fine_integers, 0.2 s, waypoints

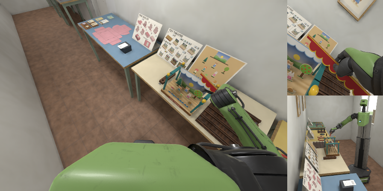R 429 -436 1087, 17 -27 -95, 63 -71 32, 0, tips 20 59 114, 22 71 127, 4 65 129, -9 33 67. Base. Camera 116 1 1586, 51 2 -86, 3 -100 0
42907,-43561,108714,26373,9977,964,0,2026,5922,11448,2203,7125,12685,388,6510,12851,-899,3322,6734,0,0,0

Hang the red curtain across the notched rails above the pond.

43064,-43458,108701,26258,10042,928,0,2181,7531,10173,2160,6132,12504,438,5596,12544,-911,3368,6652,2,0,1790
